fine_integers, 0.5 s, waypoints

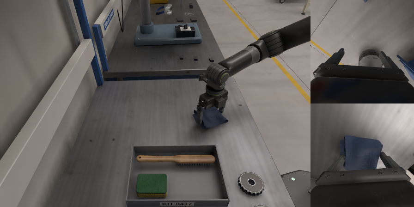R 409 -572 916, -1 0 -100, -97 24 1, 110. L 641 234 950, 0 0 -100, 0 -100 0, 110. Camera 1010 -242 1547, -50 -57 -65, -72 69 -5
40864,-57226,91588,19319,-24686,-59,10991,64118,23382,94960,-31402,-14,29,11000

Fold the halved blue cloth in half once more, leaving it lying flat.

41048,-57286,91522,19355,-24735,109,11000,64138,23371,94959,-31399,-14,43,11000
